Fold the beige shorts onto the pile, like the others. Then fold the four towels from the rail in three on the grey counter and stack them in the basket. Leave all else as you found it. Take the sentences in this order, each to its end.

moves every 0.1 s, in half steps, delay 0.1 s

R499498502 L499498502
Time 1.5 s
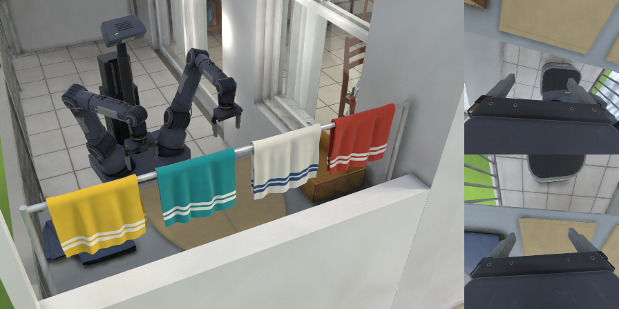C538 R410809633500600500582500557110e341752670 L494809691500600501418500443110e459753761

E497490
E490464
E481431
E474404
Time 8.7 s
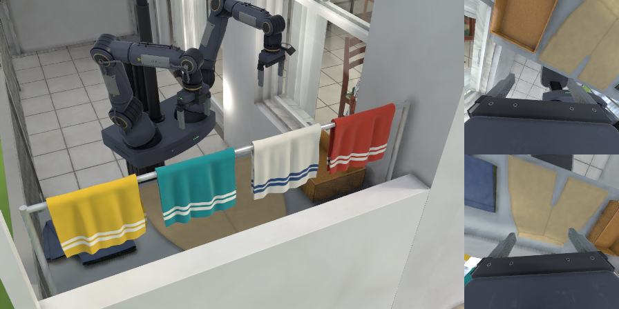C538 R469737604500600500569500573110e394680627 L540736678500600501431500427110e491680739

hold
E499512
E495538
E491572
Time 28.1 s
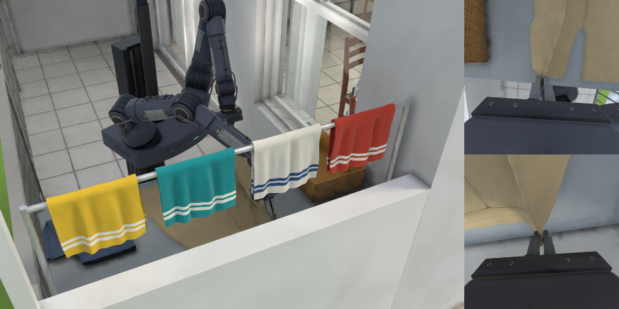C538 R541821569529586459589491544007e461728615 L498801666509598481410500456004e479677716

R487488494501500496500 L467484484503500502500
R486490495501500496500 L467486484503500502500
R488490496502500497500 L468488487
R491492496502500497500 L471490489502500501500
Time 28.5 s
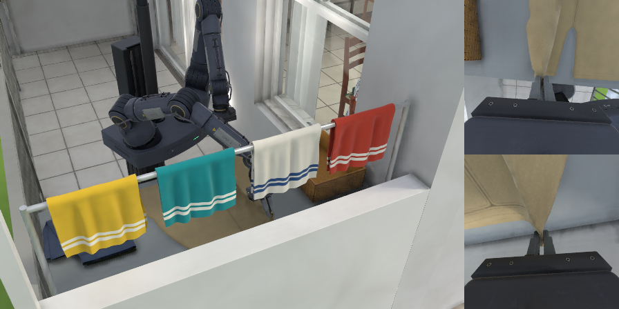C538 R539819568532586460589488544007e459725614 L492799663508598483410500456004e476677716

R491494496 L475492490504500501500
R494494498 L485494494
hold
hold
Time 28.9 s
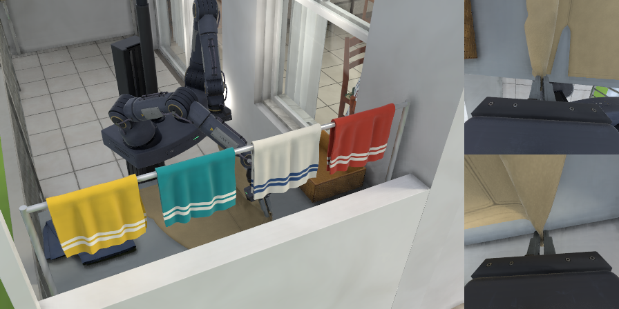C538 R537818567533586461589487544007e457723613 L488798661508599485410501456004e473676716

hold
hold
hold
L498500503
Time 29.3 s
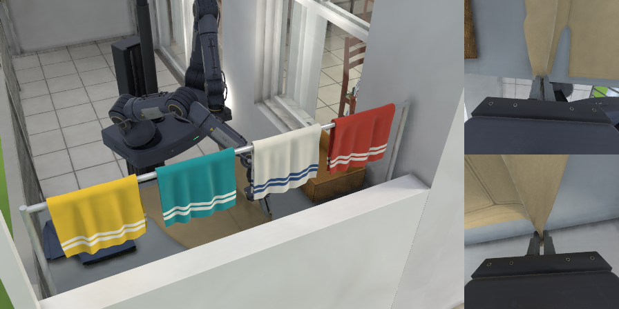C538 R537818567532586461589487544007e457723613 L488798661508599485410500456004e473676716

hold
hold
hold
hold
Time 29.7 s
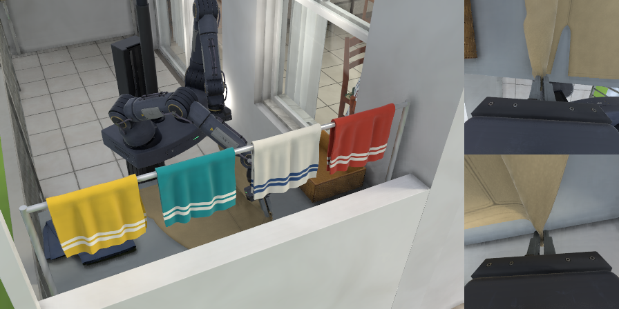C538 R537818567532586461589487544007e457723613 L488798661508599485410500456004e473676716

hold
hold
hold
B498494500
B494483500
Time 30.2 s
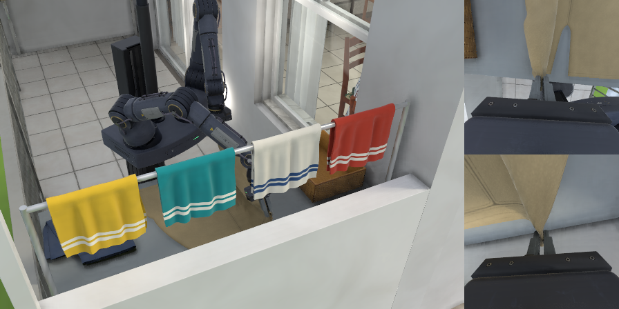C538 R537818567532586461589487544007e456723612 L488798661508599485410500456004e473676715

B489470500
B484458500
L496498499 B481449500
B479446499
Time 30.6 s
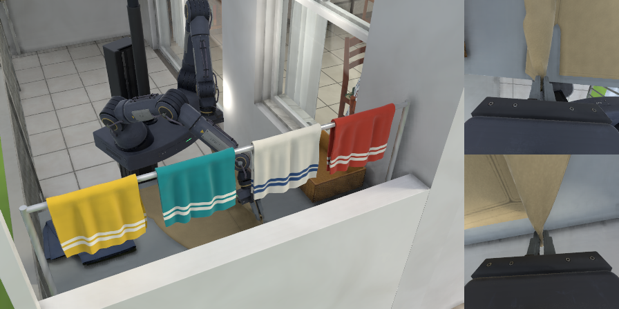C538 R526818561532586461589487544007e446723607 L477798656508599485410500456004e462676710

B479446499
B482452500
B485459500
B490471499
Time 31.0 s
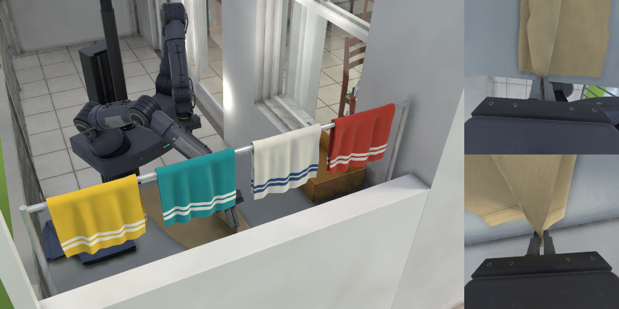C538 R502818550533586461589486544007e420723595 L452798644508599485410501456004e437676698

B495486500
hold
hold
hold
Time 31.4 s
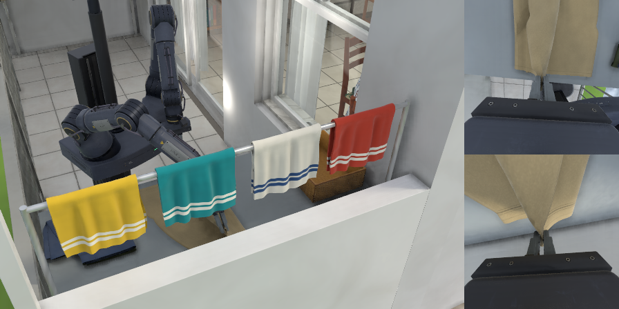C538 R497818547532586461589487544007e417723593 L448798642508599485410500456004e434677696

hold
hold
hold
hold
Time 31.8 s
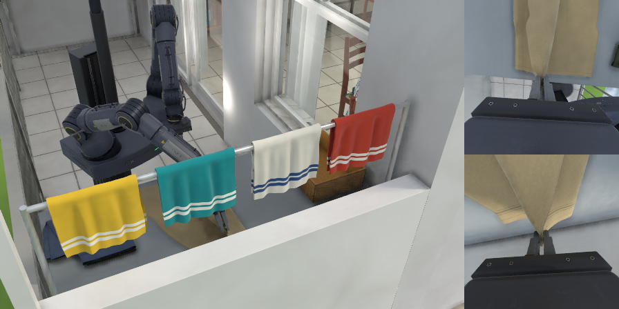C538 R497818547532586461589487544007e417723593 L448798642508599485410500456004e433676696

hold
hold
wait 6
R496498499501500498500 L491504496503500499500
R494500498501500496500 L481508492507500500500
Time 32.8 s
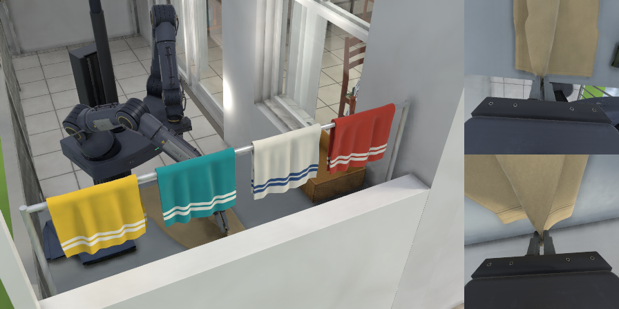C538 R497818547533586461589486544007e417723593 L447798641508599486410501456004e433677695

R492502497501500496500 L474512489507500500500
R491502499502500497500 L474514489507500500500
R490502498503500495500 L475516487509500501500
R491502496502500494500 L473516486509500501500
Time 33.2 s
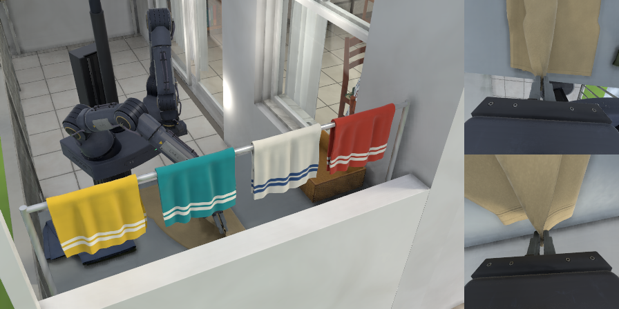C538 R495819546536586462588483544007e415722591 L442801638508599492410503456004e429678687

R491504496501500496500 L470516487509500501500
R491504499502500494500 L469518486509498501500
R490506498502500494500 L469520486510498500500
R490506498502500494500 L469522486510500500500
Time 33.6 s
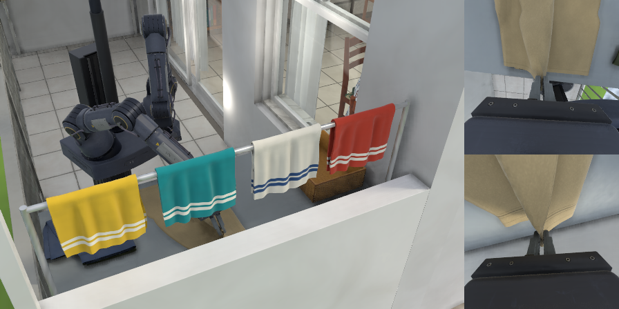C538 R494820545539584463587478543007e414721590 L436806635507600499411506455004e425681677

R490506498503500495500 L469524486509500501500
R489506495503500495500 L470524487509500501500
R489508495502500494500 L470524487509500501500
R490508498503500492500 L469524486509498501500
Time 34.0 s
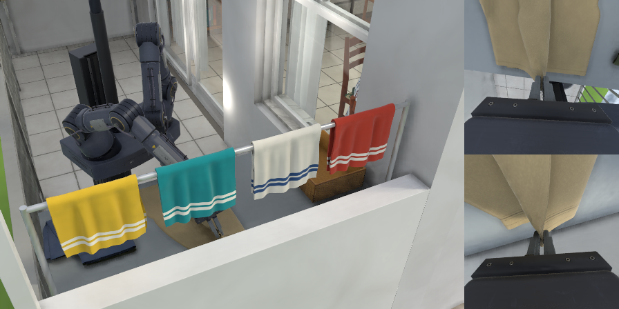C538 R492822544543584465586474543007e412721588 L429811631507600507411509456004e421685668

R490508498503500492500 L469526486510498500500
R490510498502500494500 L469528486510500500500
R490510498503500495500 L470528487509500501500
R490510498503500495500 L472528488507500500500
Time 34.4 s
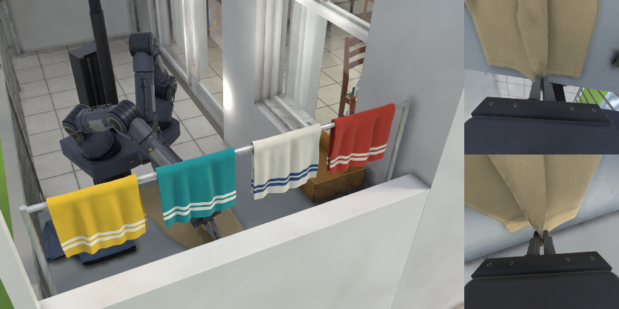C538 R489824543547582467585469542007e410722586 L423818628506599514411512456004e417691659

R491512496502500494500 L474528489507498500500
R490514498502500494500 L474528489507498500500
R491514499502500494495 L475528490507500500500
R491512499502500494500 L477528491507500500500
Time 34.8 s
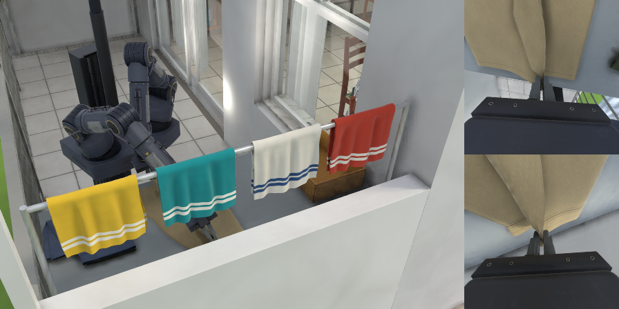C538 R487828542550581469583464542007e410723584 L417824625506598520411515456004e413698652

R491512499503500495500 L479526492
R492512497503500495500 L479526492504498501500
R494512498502500494500 L480526491504500501500
R493512500 L483524493504500501500
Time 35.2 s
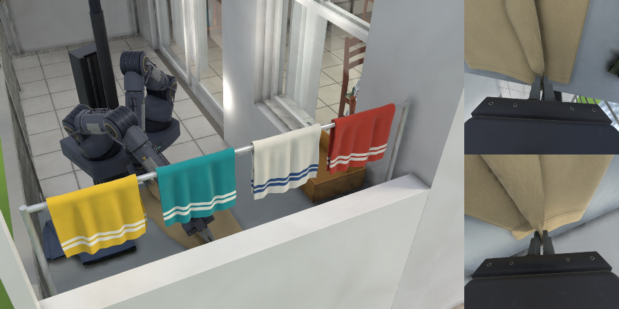C538 R486831541553579471582460541005e409725582 L413830623506597524412516456004e410704646

R493510500502500497500 L485522494503498499500
R494510501502500497500 L486518495503498499500
R496506499 L491510499
L496502502
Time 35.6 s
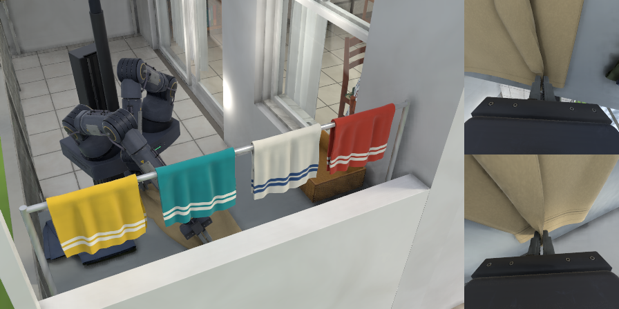C538 R485833541555579472581458541005e408726580 L410834621506596526412518456004e408708643

hold
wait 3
R501498503
R501498506
hold
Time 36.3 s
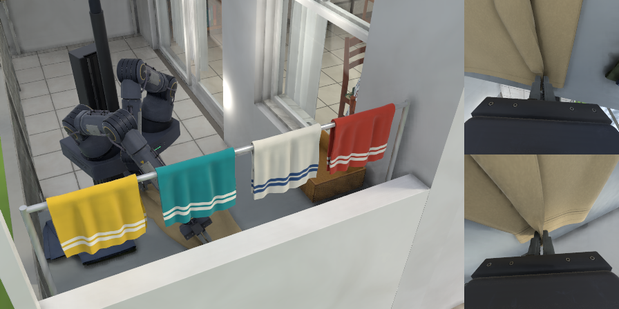C538 R485833541555579471581458541005e408726580 L410834621506596526412517456004e408708643

R501498503
R501498503501500498500
hold
hold
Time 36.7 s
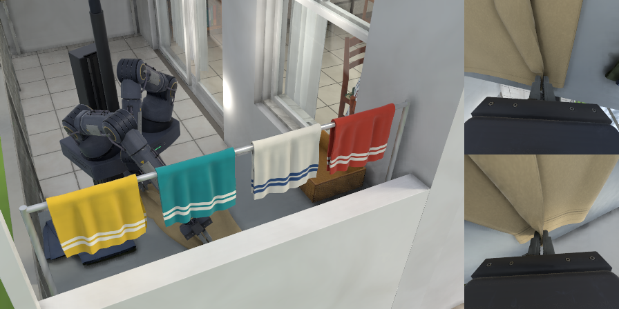C538 R485833541555579472581458540005e408726580 L410834621506596526412517456004e408708643

R499498502500500500515 L499500502500500500515
R497498501500500500517 L499500502500500500518
L497498501
R497498501498502499530 L496498502500502500531
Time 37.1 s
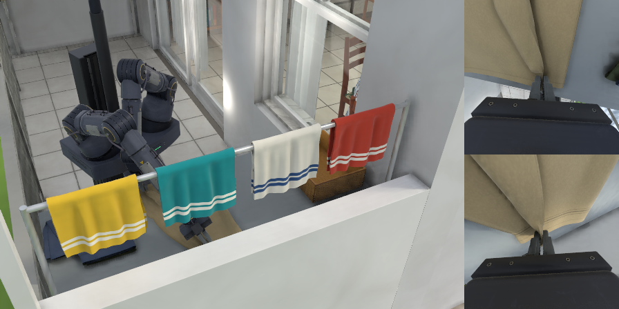C538 R485833541555579472581458540014e407726580 L410834621506596526412518456012e408708643

R496498502
R496498502500500500517 L499500502502500501519
L497500501
R497498501
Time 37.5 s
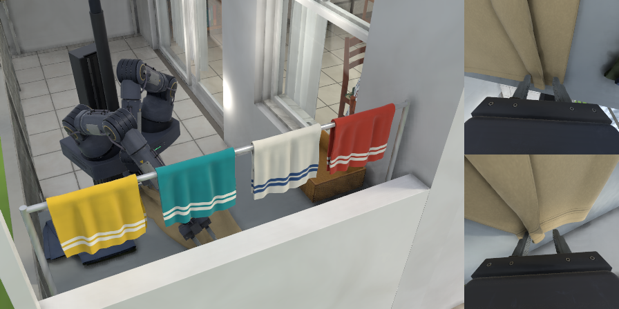C538 R484833540555578471581458540046e408726580 L409834621506596527412517457045e408709643

L499498502
R499498502
hold
hold
R480492494499500502505 L481494492497500505505
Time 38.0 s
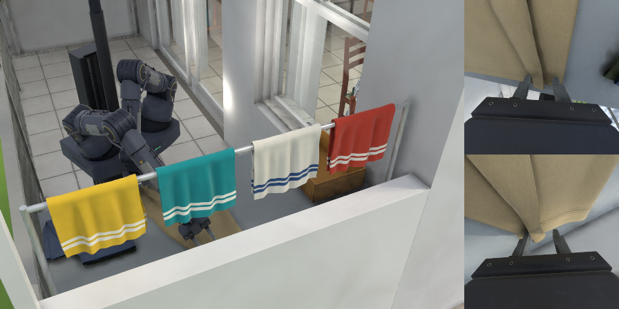C538 R484833540555578471581458540046e408726580 L409834621506596527412517457045e408708643

R461486485497500505500 L465486483493500510500
R459478481495500507500 L467480484492500511500
R465474488497500508500 L479474488493500510500
R469462496496498509500 L501462491492500509500
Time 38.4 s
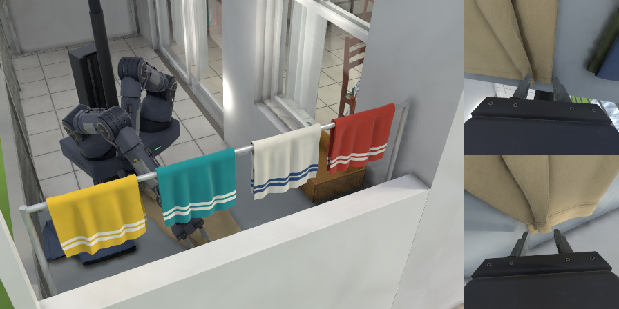C538 R476829537552580470583462541051e403721579 L403830617499598522411509456050e410706645

R471452504496498512500 L517450493490500508500
R471442514498500513500 L532440496490500508500
R471442521498500513500 L541440494489500505500
R471454524499498512500 L549450493492500502500
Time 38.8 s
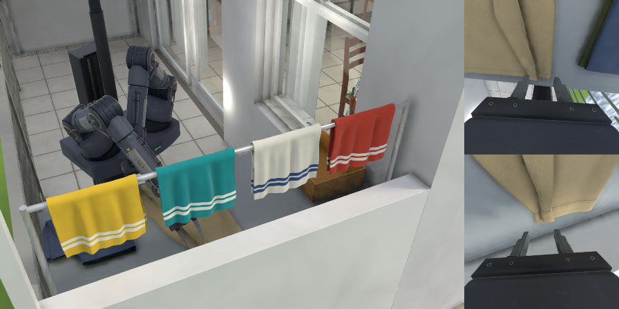C538 R469818539545584468586470542051e397710582 L409818615494599514410501456050e419696653

R470470523499498512500 L552464492494500498504
R470482523499500512500 L553478493495500497500
R470486525499500512500e486480510 L555484494494500498500
R467488526502498511500e482482505 L559486495494500498500
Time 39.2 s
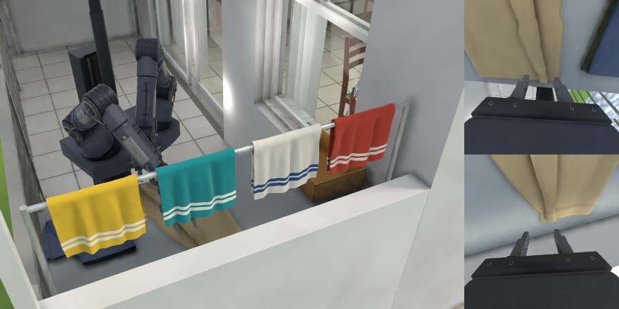C538 R463813543537587468587478543051e393704585 L421813613495599510410500456054e425693657

R467490526502498511500e484482509 L561486496495500497500
R468490529502500511500 L564488496495500497500
R468492529502500511500 L567488495
R465492529504498512500 L571488496497500498500
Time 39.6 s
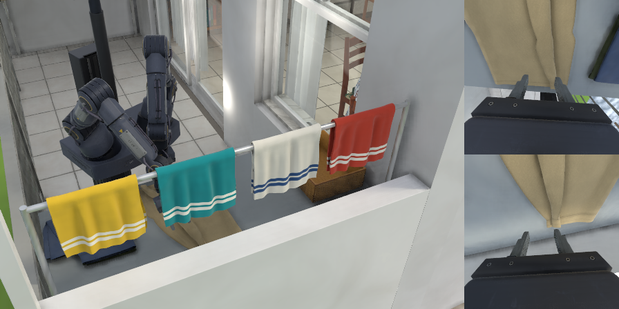C538 R456811549531590470589484544051e390700588 L435810612496600507410500455054e433692659

R467494530504498512500 L570490497495500497504
R466492532504500512500 L574490498495500497500
R469494534504500512500 L577492498495500497500
R470496533505500511500 L574494498
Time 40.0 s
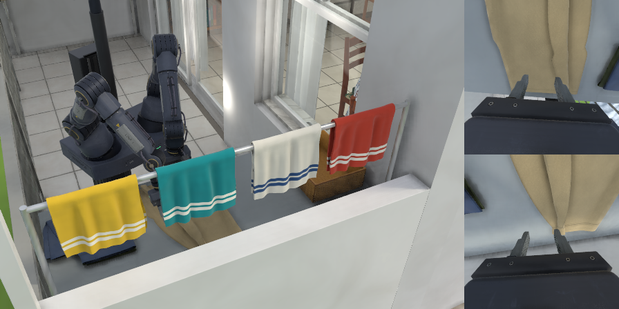C538 R448810555522594473589491544051e387696590 L451808611498600503410500456055e440692661

R469496534506498509500 L576494499497500498500
R470496533506498509500 L576494499497500498500
R470496535508500510500 L578494500497500498500e533510501
R473496535506500509500 L575496501e532512500
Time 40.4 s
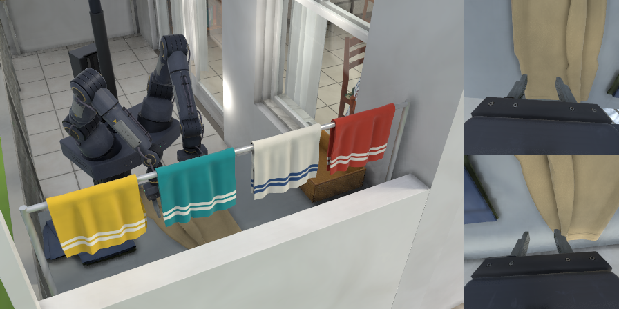C538 R442810562516596477590496544051e384694592 L468807611499600501410500456058e448693663

R474498531506500509500 L570498500498500499500e534514500
R476498532507500507500 L570498500498500499504e536516501
R478500531507500507500 L565498501e533516501
R478498528505500506500 L562498502498500499500e530516502
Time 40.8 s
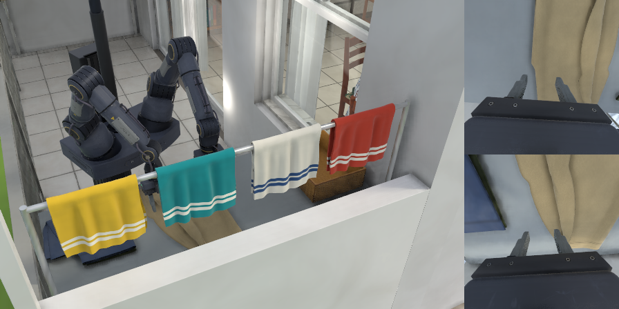C538 R438810568511598481590498544051e382693592 L481807611500600501410500456058e454696663

R482498526507500505500 L555498502e527514499
R489498516 L530498502498500499497e516510499
L509500501
hold
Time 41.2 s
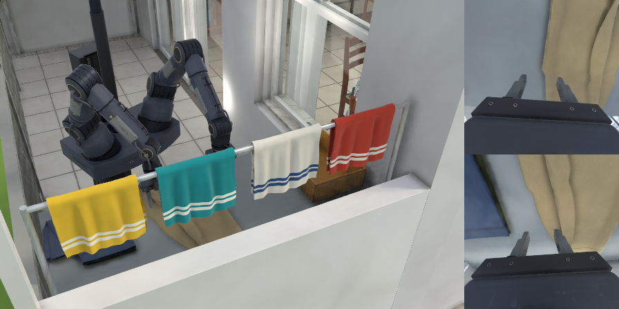C538 R434810572508598485590499544051e380692593 L491807611500600500410500456060e459698663

L499498502
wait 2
R504500508500508500505 L502498504500506500500
R510500514503516499506 L508498506500514500500
R512500518503520499500 L511498508500518500500
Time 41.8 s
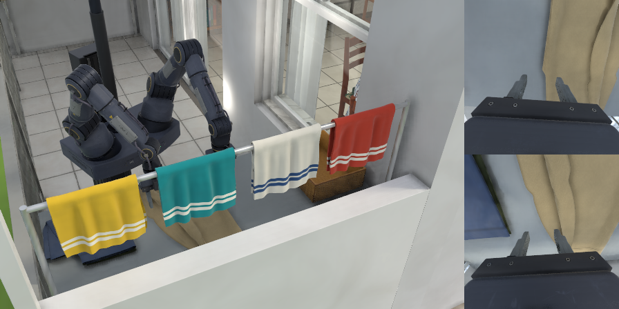C538 R435810573508599485591499541051e382692594 L491807611500600500409500459060e460698664

R513502519504522498510 L510498507500518500500
R513502519504524498500 L510498507500520500500
R513502519504526498504 L511498508500522500500
R515504520506526499500 L513500506500524500500
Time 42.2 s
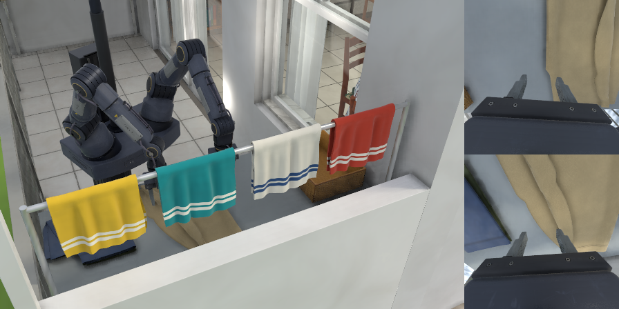C538 R438810577506599487597497524065e386692596 L494807612500600500404500473060e463699666

R517506521506526499505 L513500506500524500500
R517506521504526498500 L513498506500524500500
R514508522504526498505 L513496506498524499500
R514508522504526498500 L511498505498526499500
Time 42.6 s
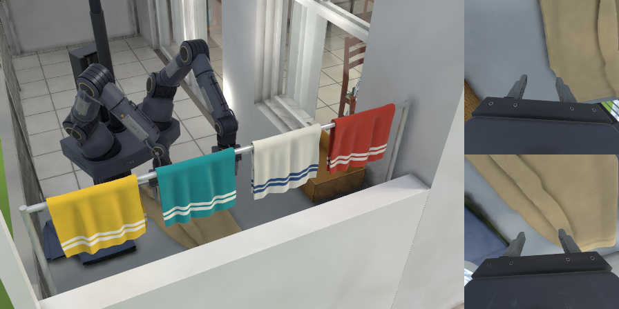C538 R442812581505599489600496505075e390693598 L497807613500600500400500491060e466700667

R514510522506528499505e522510503 L509500504500528500500
R514510522504528501500e523512502 L511500505501526498500
R514512522503528499505 L511498505501528498500
R514514522504526498500 L509498504500528500500
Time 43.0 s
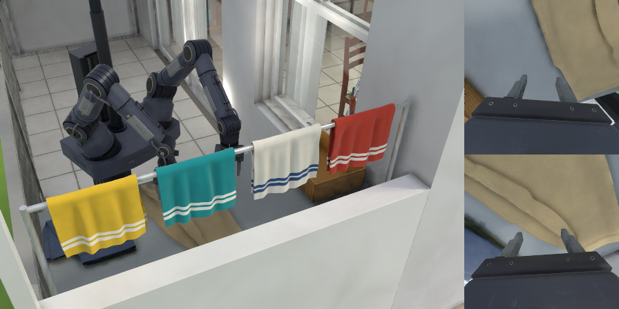C538 R445814586503600492598496483085e395695600 L500807614500600500401500511060e468701669

R515514520504526498506 L508498503500528500500
R514516519504526498500 L507498500500528500500
R511516520503526499505 L507498500500530500500
R511516520504524501500 L504498501500530500500
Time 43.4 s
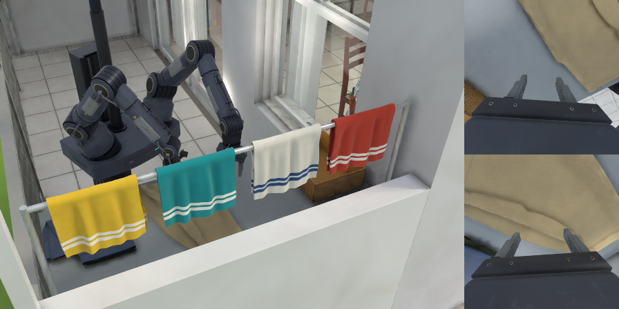C538 R449818590503600494593495464096e400697602 L502807614500600500405500532060e471702670

R511516520504524501504 L503498502498528499500
R509516518503524499500 L503500499498528499500
R509516518503524499500 L501498498500528500500
R509518516503524499500 L499498497500528500500
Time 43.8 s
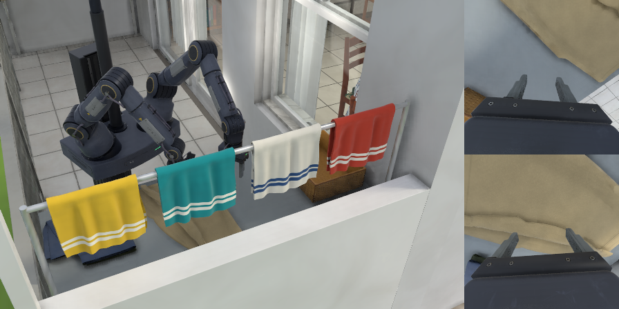C538 R451822594501600496585497447100e405700604 L503807614500600500415500552060e473703671

R509520516503524499500 L502498497500528500500
R507522517502522501500 L501500496500526500500
R506524516502522501500 L499498494500526500500
R506524516503520499500 L501498496501526498500
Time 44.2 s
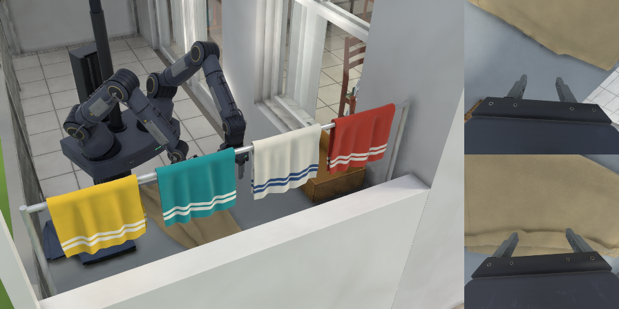C538 R453827597500600498574499433100e410703607 L503807613500600500427500569060e475704672

R505526513503518499500 L501498496501524498500
R503526509500514500500 L501500496500522500500
R502524508500510500500 L501500498498522499500
R501522506500506500500 L498498499498520499500
